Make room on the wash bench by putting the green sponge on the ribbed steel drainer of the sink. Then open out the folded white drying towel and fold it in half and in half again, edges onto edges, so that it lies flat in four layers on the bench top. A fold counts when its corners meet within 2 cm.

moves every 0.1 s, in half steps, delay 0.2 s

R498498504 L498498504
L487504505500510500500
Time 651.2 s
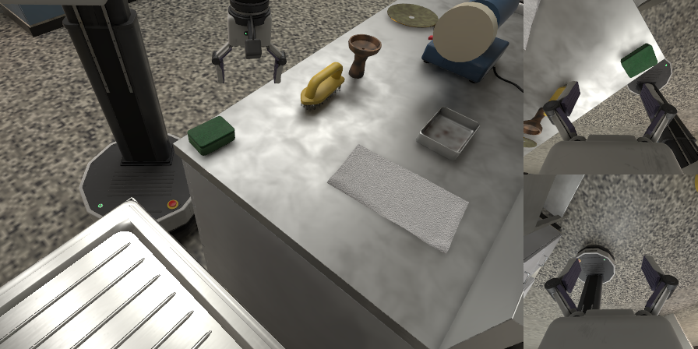C551 R318621320500600500400500496096e315521385 L496602387500600500400500496096e513507454

L471514506497526501500
R497500501 L457522506495542502500
L447528508495552502497
L444532506495556502500
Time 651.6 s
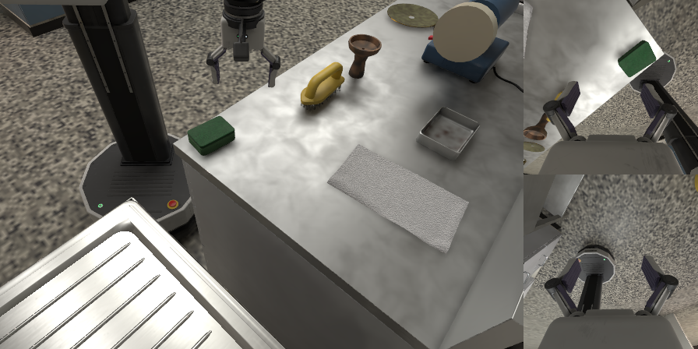C551 R318621320500600500400500496096e315521385 L492604388499600499400500509096e512506452

L442538505494558504500
L451544505494556504500
L459550507494556504500
L469552505494554504500
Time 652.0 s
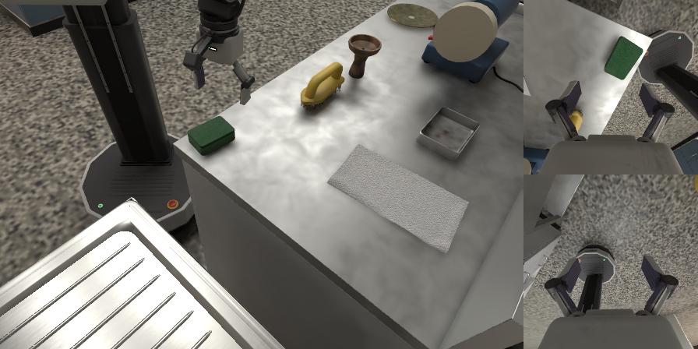C551 R318621320500600500400500496096e315521385 L481612388497600496412499548093e506503444

L481546502496546503500
L490532502496530503500
L495514502497514501500
hold
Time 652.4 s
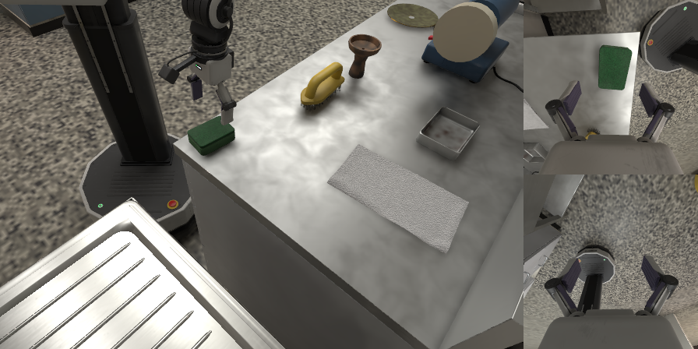C551 R318621320500600500400500496096e315521385 L475623388494600495435500576093e502505434

hold
hold
hold
hold
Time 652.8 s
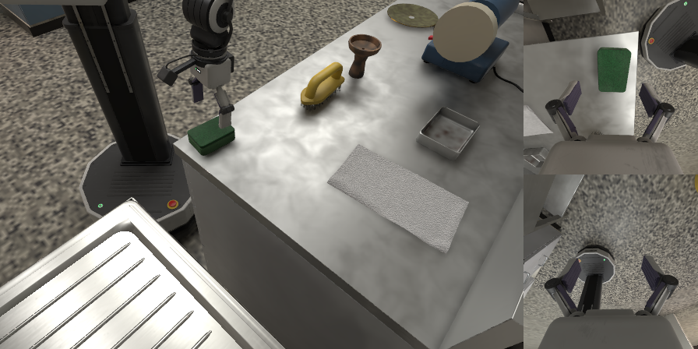C551 R318621320500600500400500496096e315521385 L475624388493600495437500578093e502506433

L497496505
hold
hold
hold
L496532505500500500496
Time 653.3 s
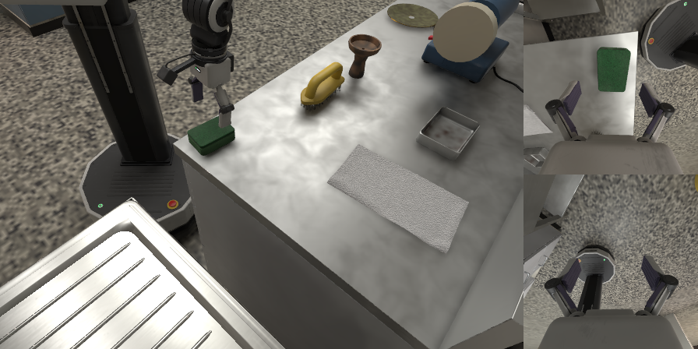C551 R318621320500600500400500496096e315521385 L475623389493600495437500578093e502506433

L495566506500500500493
L495580506
L495574506
L495546506
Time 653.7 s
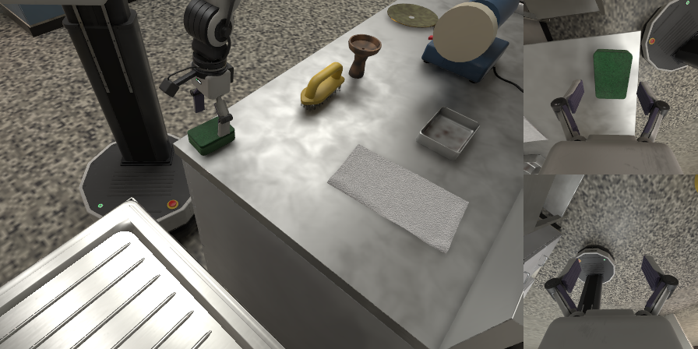C551 R318621320500600500400500496096e315521385 L474632389493600495437500578086e501509428

hold
R497496505 L497498505
L497496505499500502480
L498498504
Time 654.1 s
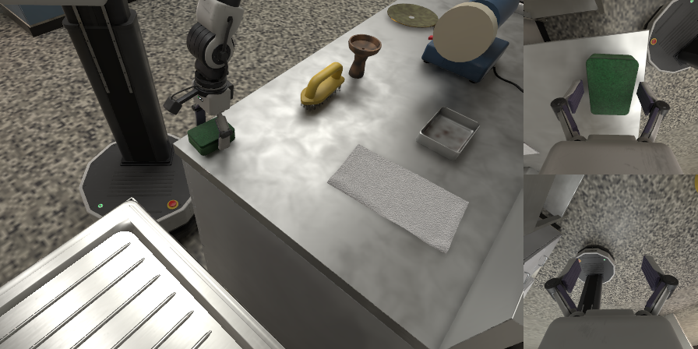C551 R318621320500600500400500496096e315521385 L474641389493600495437500578086e498515420

hold
hold
L496498503498500499479
hold
